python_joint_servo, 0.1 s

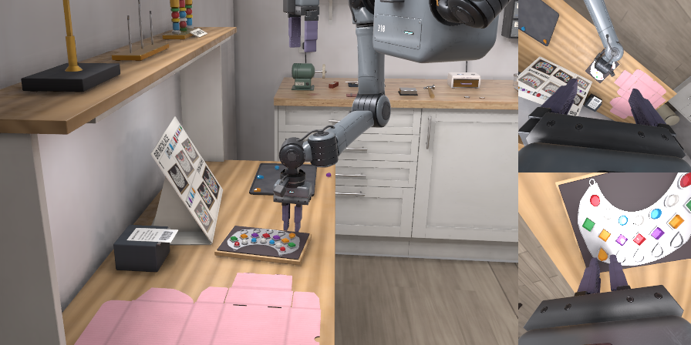R joints -4 -6 -36 86 61 -81 97, 337 -59 53, 1 0 -100, 84 -54 1, 21. L joints 134 3 -100 113 -63 37 -155, 316 -56 539, 0 0 -100, 0 100 0, 94. Torso joints 616. Base. Camera 856 1317 709, -28 -90 -32, -95 30 -1
right.servo_j([-0.072, -0.104, -0.621, 1.500, 1.066, -1.420, 1.692])
right.gripper.move(0.021)
left.servo_j([2.347, 0.059, -1.753, 1.980, -1.102, 0.652, -2.705])
left.gripper.move(0.094)
torso.move(0.616)
base.move(0.000, 0.000, 0.000)

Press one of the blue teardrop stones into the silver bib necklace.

right.servo_j([-0.070, -0.034, -0.667, 1.564, 1.038, -1.484, 1.764])
left.servo_j([2.347, 0.060, -1.753, 1.981, -1.102, 0.652, -2.705])
